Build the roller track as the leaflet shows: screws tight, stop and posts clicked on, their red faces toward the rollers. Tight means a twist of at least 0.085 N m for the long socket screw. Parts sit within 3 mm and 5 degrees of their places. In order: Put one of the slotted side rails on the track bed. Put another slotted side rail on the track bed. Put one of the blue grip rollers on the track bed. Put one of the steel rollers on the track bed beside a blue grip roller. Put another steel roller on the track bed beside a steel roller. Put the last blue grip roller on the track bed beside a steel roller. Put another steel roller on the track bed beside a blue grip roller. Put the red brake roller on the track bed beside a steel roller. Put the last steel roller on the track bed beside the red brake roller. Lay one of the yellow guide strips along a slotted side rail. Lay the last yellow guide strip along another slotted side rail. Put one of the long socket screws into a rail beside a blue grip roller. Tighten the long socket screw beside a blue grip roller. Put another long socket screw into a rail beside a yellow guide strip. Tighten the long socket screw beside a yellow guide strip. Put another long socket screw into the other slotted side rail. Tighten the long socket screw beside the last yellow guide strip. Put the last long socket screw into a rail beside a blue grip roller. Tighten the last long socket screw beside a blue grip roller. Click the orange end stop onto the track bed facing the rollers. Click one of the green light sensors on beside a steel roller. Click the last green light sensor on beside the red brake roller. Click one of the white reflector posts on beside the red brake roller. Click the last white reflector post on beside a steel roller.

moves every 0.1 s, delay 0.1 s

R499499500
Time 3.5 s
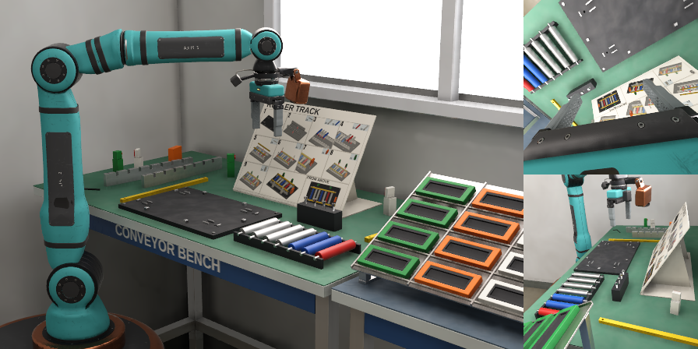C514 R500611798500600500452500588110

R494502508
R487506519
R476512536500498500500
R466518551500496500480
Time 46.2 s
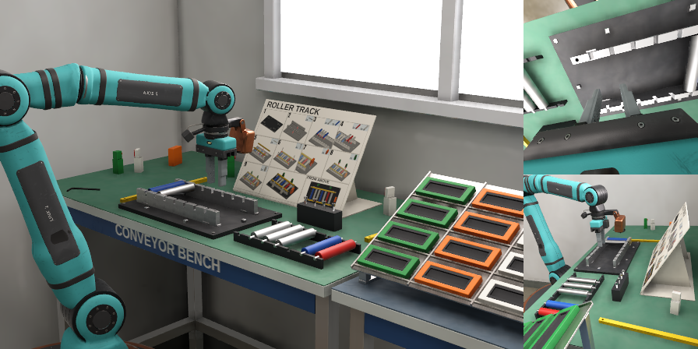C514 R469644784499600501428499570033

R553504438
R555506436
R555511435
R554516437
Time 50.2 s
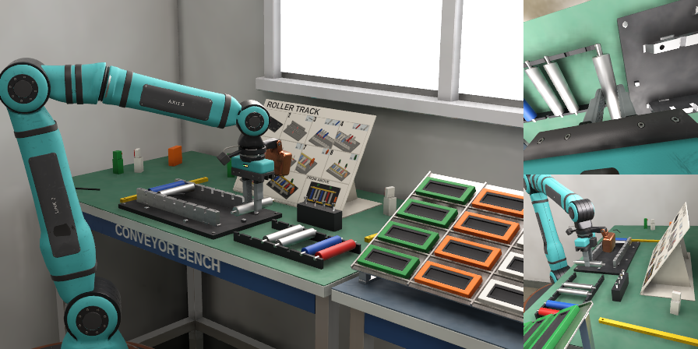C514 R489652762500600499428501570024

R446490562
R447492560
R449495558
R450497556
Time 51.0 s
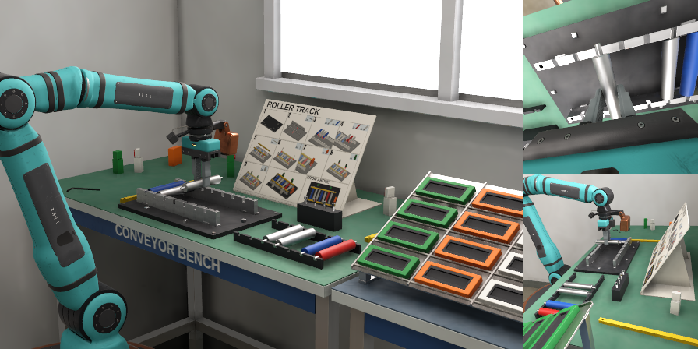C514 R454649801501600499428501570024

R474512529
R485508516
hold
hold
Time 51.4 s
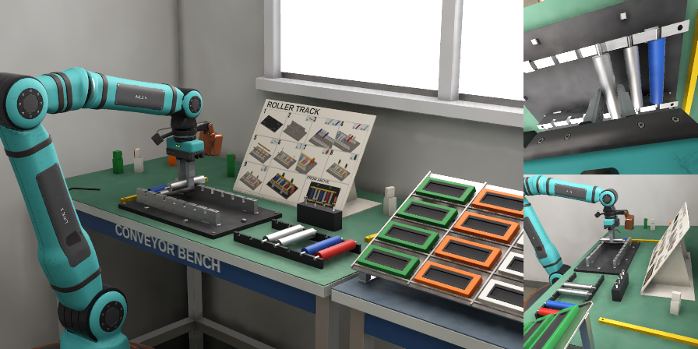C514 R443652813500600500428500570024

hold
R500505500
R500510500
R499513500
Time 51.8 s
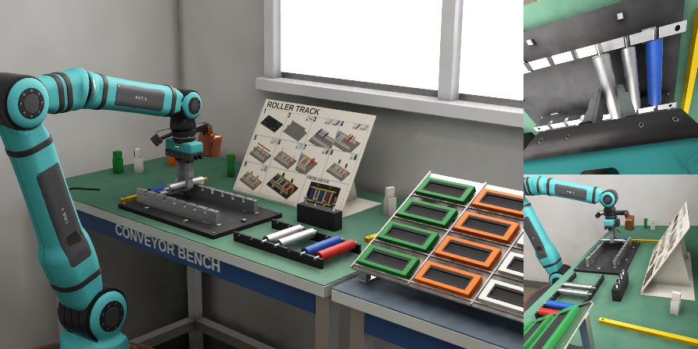C514 R443653813500600500428500570024

R499511500
R499508499
R499506499
R499503499
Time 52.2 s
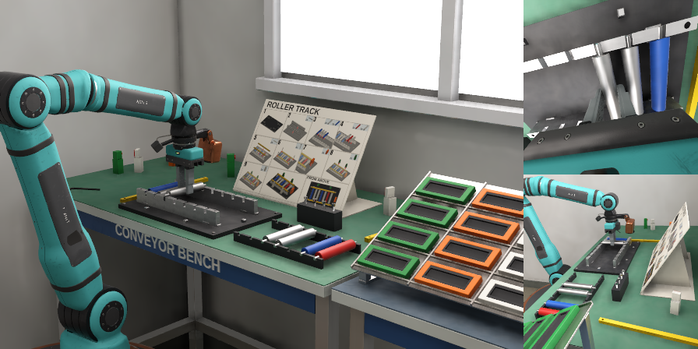C514 R443658813500600500428500570024

hold
hold
R499503500
R499505500
R499505500
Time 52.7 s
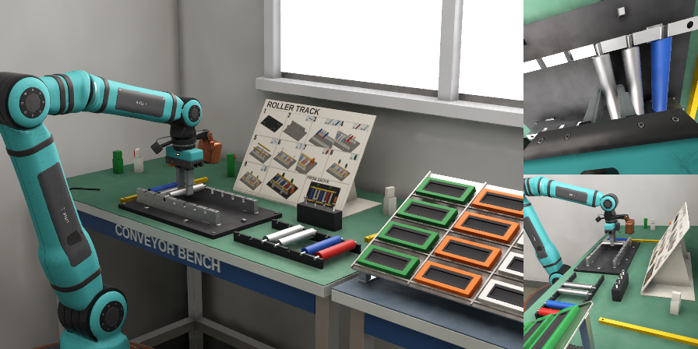C514 R443658813500600501428500570024

R499504500499500500510
R499503499499500500509
hold
hold
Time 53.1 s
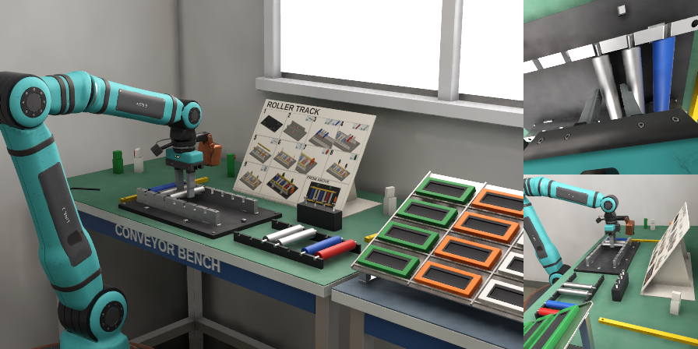C514 R443660813501600500428500570034

hold
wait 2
R499487500
R501476498
R508466490
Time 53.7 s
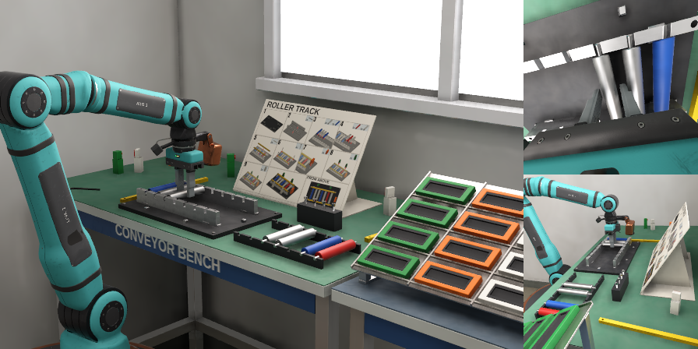C514 R443658813500600500428501570033

R518465479
R531467464
R541471453
R547477446500500500500
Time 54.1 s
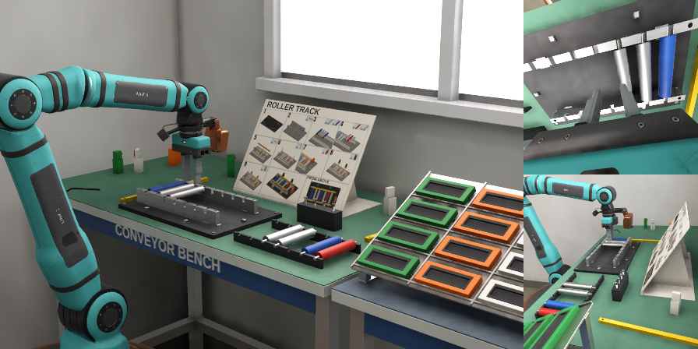C514 R450647806500600500428500570033

R549481444
R550486443
R550489442
R551492441
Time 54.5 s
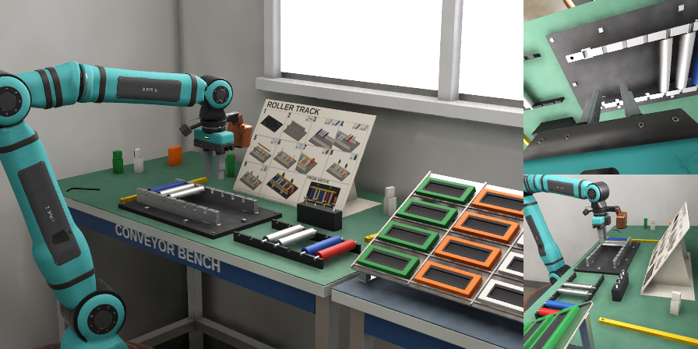C514 R467640787500600501428499570033

R552495440
R553498440
R554501439
R554504439
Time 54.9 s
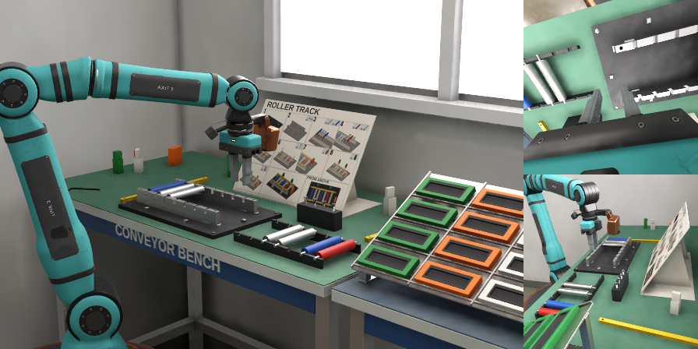C514 R483639770500600501428499570033

R553507439
R553510439
R553513440
R553516440
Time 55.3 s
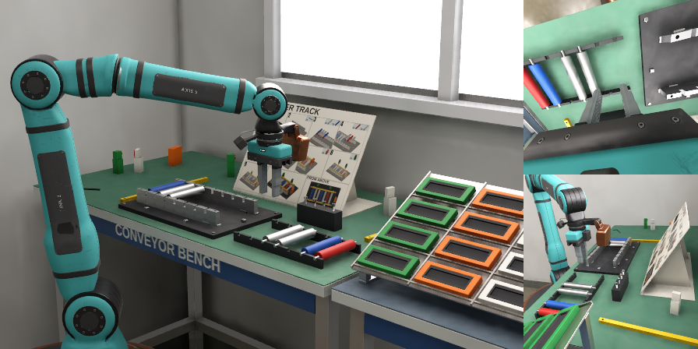C514 R504641748500600501428499570033

R552519441
R550522443
R548523445
R540523455
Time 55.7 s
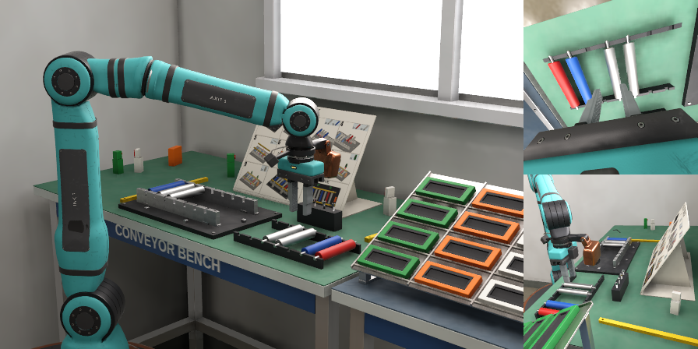C514 R523648728500600501428499570033

R530520466
R517514480
hold
hold
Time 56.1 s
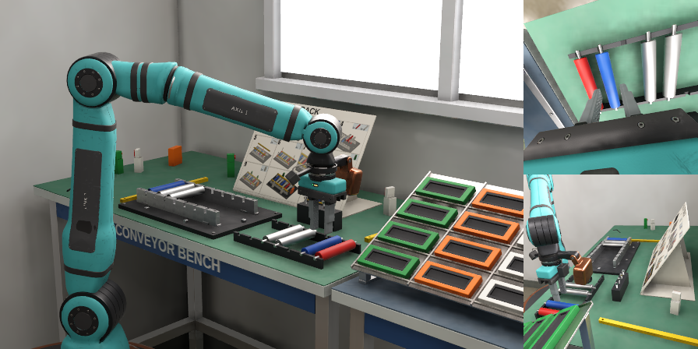C514 R533655717500600501428499570033

hold
R499510501
R499520501
R499528501
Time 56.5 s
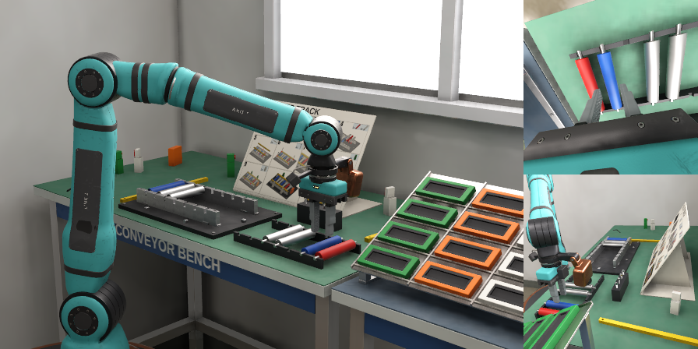C514 R533656717500600500428500570033

R499527501
R499519501
hold
hold
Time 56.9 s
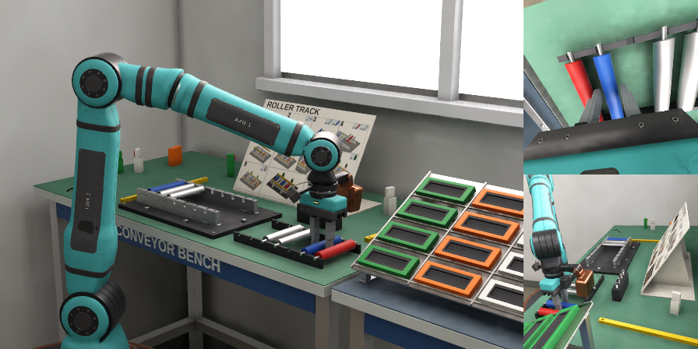C514 R533665717500600500428500570033

hold
R499498500500500500467
hold
hold
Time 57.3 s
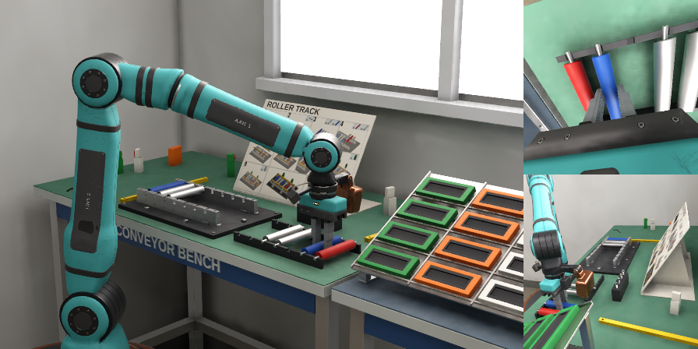C514 R533665717500600500428500570024

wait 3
R496487503
R492476508
R479468523
R465468538
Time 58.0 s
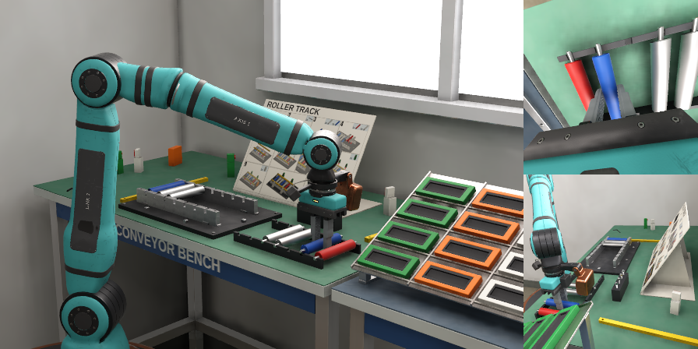C514 R532662718500600500428500570024

R453473552
R446479559
R444484562
R443487563
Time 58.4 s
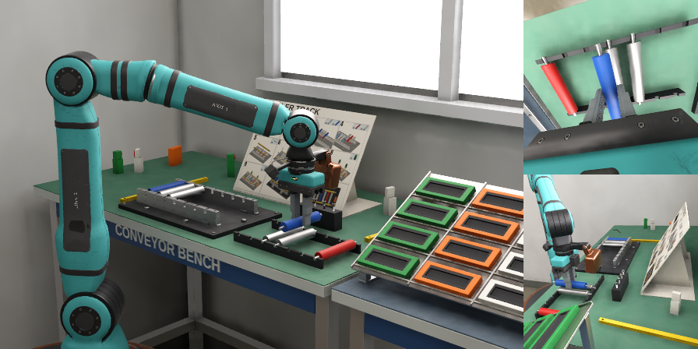C514 R519653733500600499428501570024

R442489564
R441491564
R442493564
R442494564
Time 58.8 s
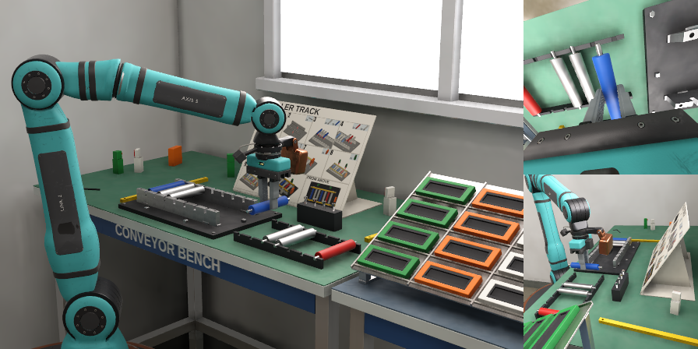C514 R499650754501600499428501570024

R443496563
R444497562
R445499560
R446500559
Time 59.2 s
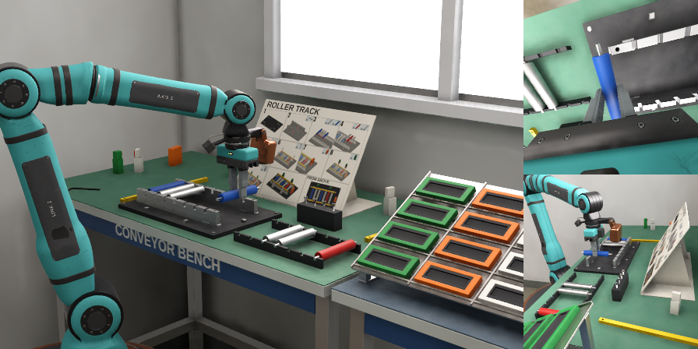C514 R479648775501600499428501570024

R447502558
R449504557
R454507550
R463511540
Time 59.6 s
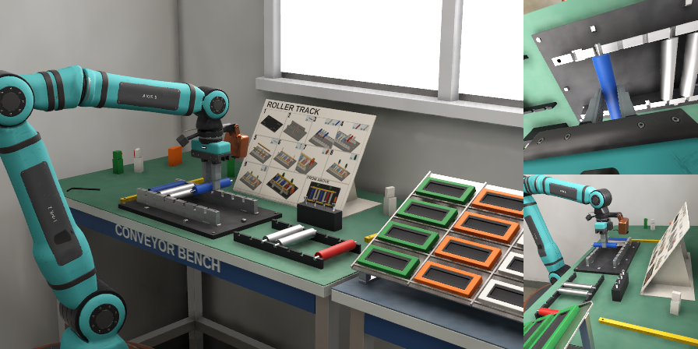C514 R461649795501600499428501570024

R475510527
R487507515
hold
hold
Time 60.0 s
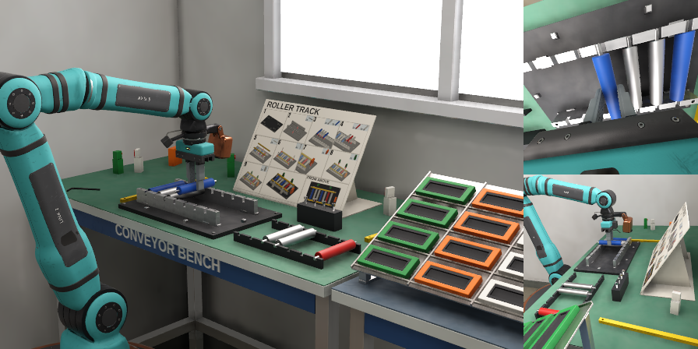C514 R451652806500600500428501570024

hold
R499504499
R499509499
R499512499
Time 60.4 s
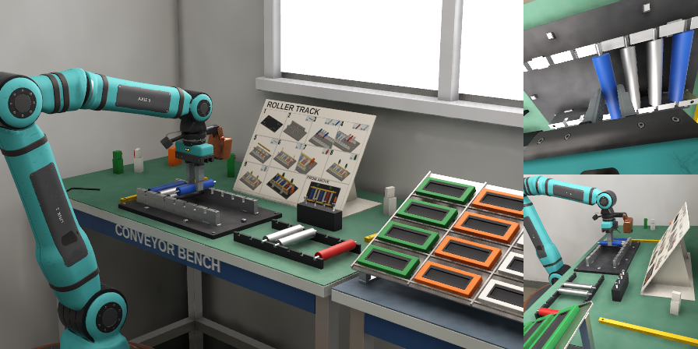C514 R451654806500600500428500570024

R499511500
R499508500
R499506500
hold
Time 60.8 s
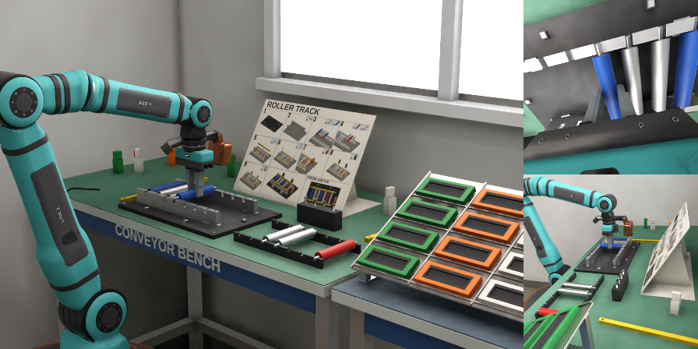C514 R450658806500600500428500570024

hold
R500501499
R500500498
hold
R499501499
hold
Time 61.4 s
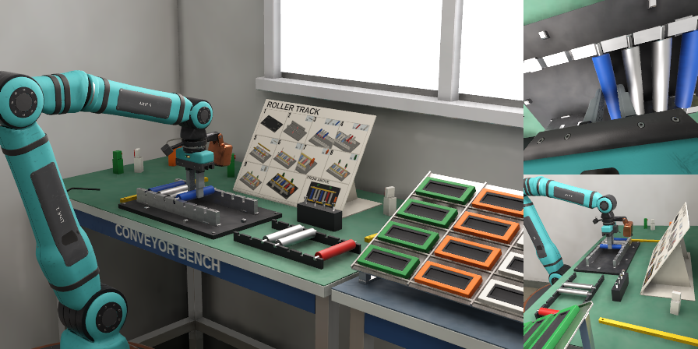C514 R451658806500600500428500570024

hold
hold
R499503500
R499505500
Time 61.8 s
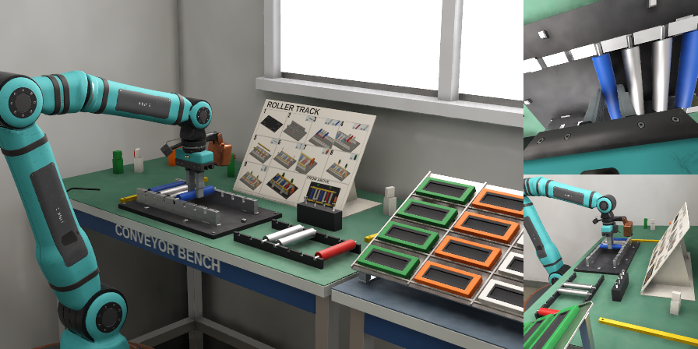C514 R451658806501600501428500570024

R499506500
R499504500499500501510
R499503500499500501509
hold
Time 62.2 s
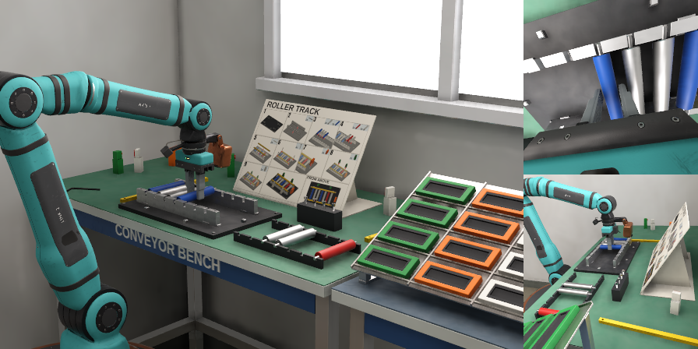C514 R451659806501600500428500570034

hold
hold
hold
R499487499
R500477498
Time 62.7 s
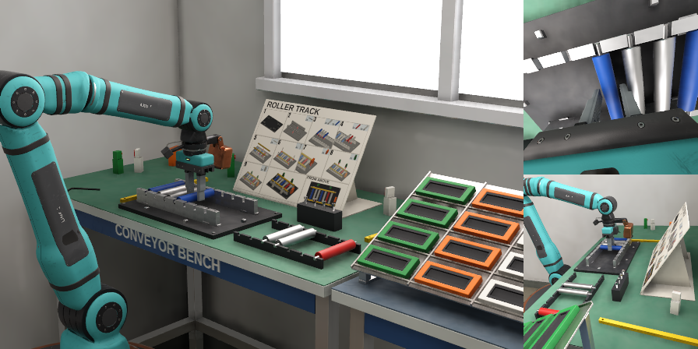C514 R451660806500600500428500570033

R505469491
R514472482
R527480467
R538489455
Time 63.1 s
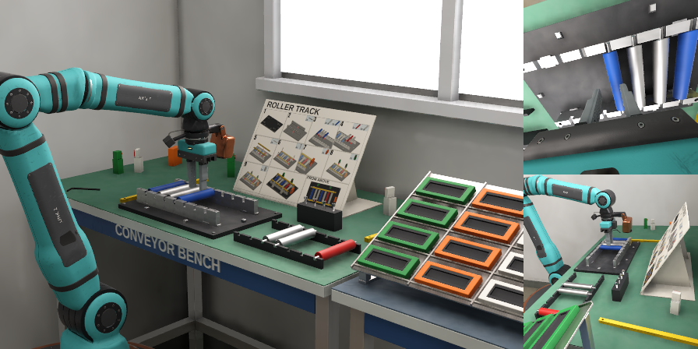C514 R454651803500600500428500570033

R546497446
R548501443
R549503441
R550504440
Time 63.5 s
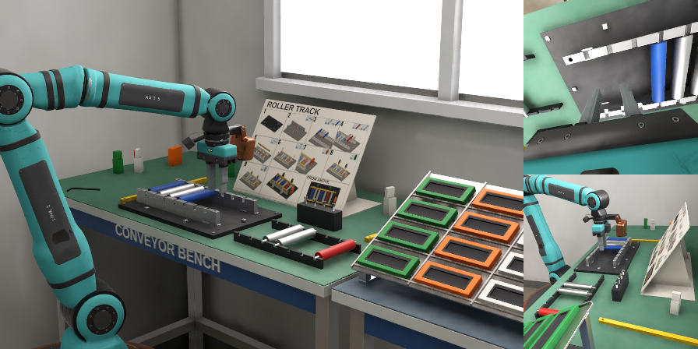C514 R469649785499600501428499570033

R551504439
R551504439499499499500
R551503439
R551504439
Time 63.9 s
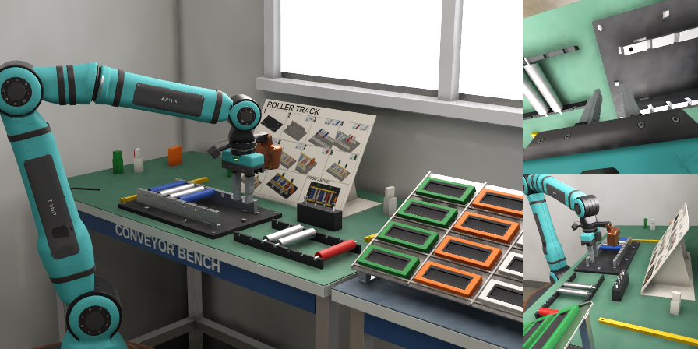C514 R487651765499600501428499570033

R550504440
R547506443
R539507453
R529508465
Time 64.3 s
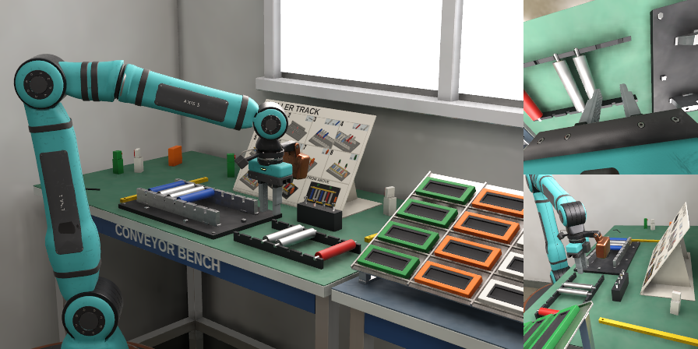C514 R504653746500600501428499569033

R516507480
R507503491
hold
hold
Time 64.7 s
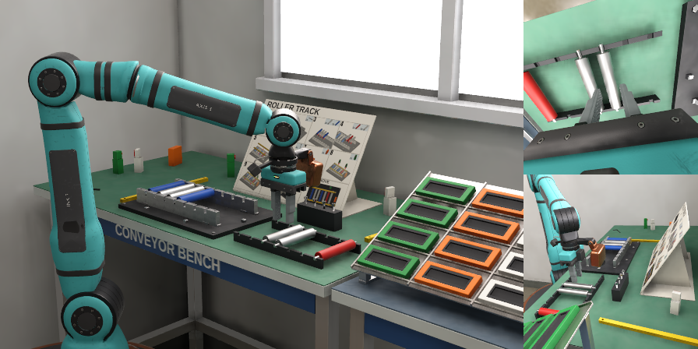C514 R510655739500600501428499569033

R499499500
R499500500
R499509500
R499519501
R499527501500501500500
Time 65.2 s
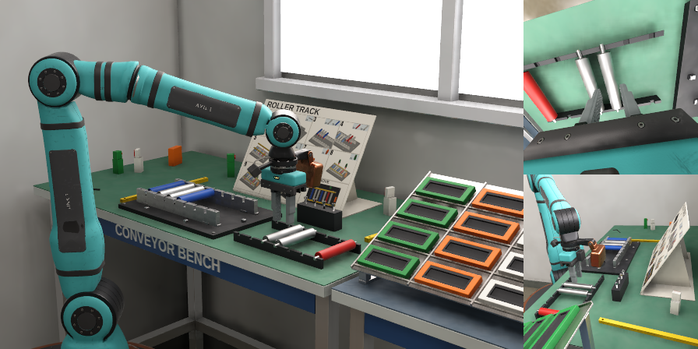C514 R510656739500600500428500569033

R499528501
R499519500
R499510500
hold
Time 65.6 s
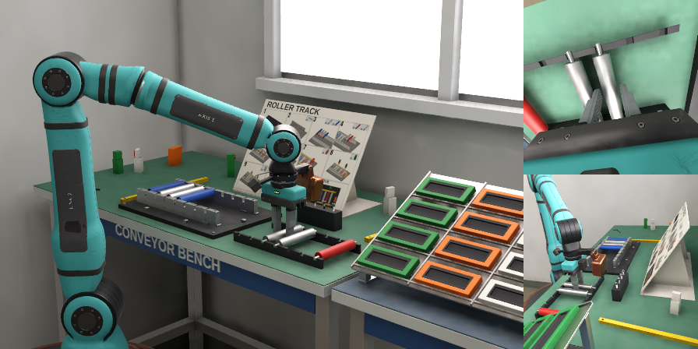C514 R511665739500600500429500570033

hold
hold
R499499500500500500467
hold
hold
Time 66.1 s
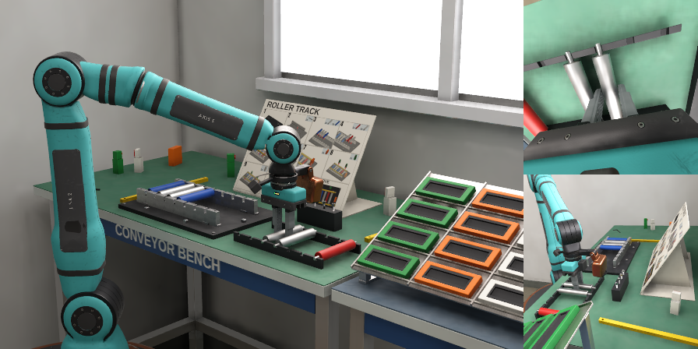C514 R511665739500600500428500570027

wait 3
R497490502
R494482505
R484474517
R474473530
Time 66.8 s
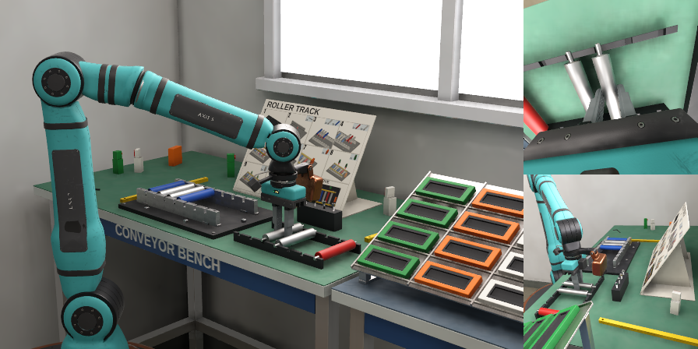C514 R510663740500600500429500570024

R462475544
R456477551
R452480556
R451483557
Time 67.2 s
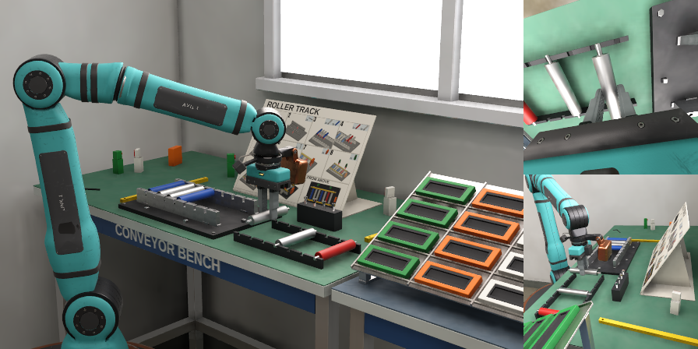C514 R499655752500600499428501570024

R449487558
R449489558
R449492559
R450495559
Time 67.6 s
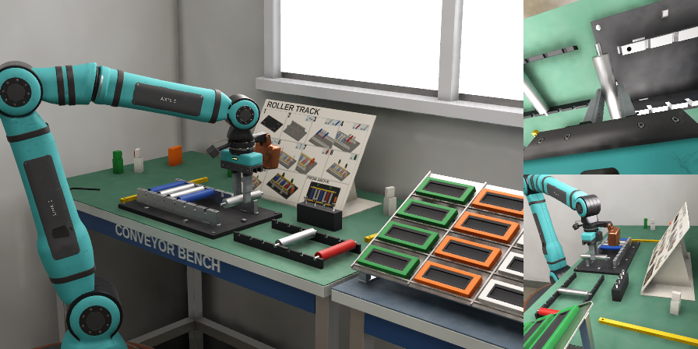C514 R482650771500600499429501570024

R451498558
R453502554
R462507543
R472510530
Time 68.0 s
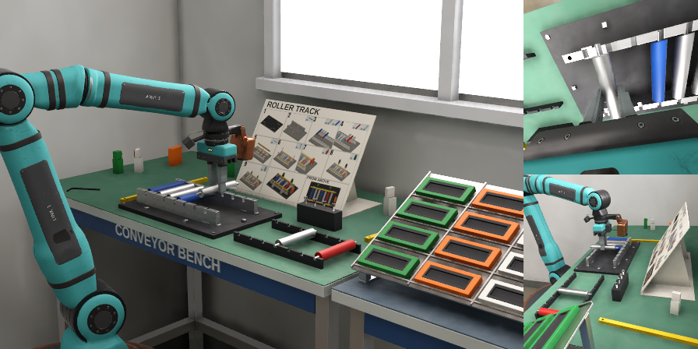C514 R467649788501600499428501570024

R485508517
R493504508
hold
hold
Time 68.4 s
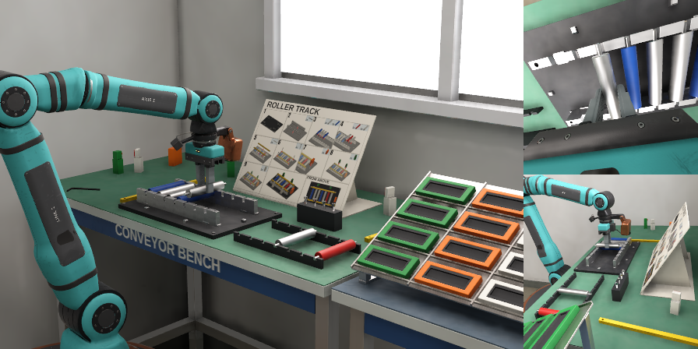C514 R458653799500600500428500570024

hold
R499504499
R499509499
R499512499
R499511499
